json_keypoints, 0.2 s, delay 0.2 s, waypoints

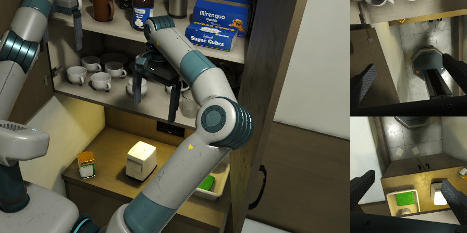R 470 -188 712, 1 3 -100, 29 96 3, 128. L 623 239 786, 0 0 -100, 0 -100 0, 128. Camera -364 -516 1313, 78 24 -57, 34 -94 7
{"right": {"points": [468.5, -191.6, 832.1, 447.9, -258.5, 709.7, 491.4, -117.1, 714.6]}, "left": {"points": [622.7, 238.4, 905.9, 622.8, 164.6, 785.8, 622.9, 312.6, 786.1]}}

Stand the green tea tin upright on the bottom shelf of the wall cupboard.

{"right": {"points": [479.5, -125.6, 802.8, 438.7, -173.9, 676.8, 529.7, -57.9, 689.7]}, "left": {"points": [622.9, 238.0, 906.4, 623.1, 164.1, 786.3, 623.3, 312.1, 786.5]}}
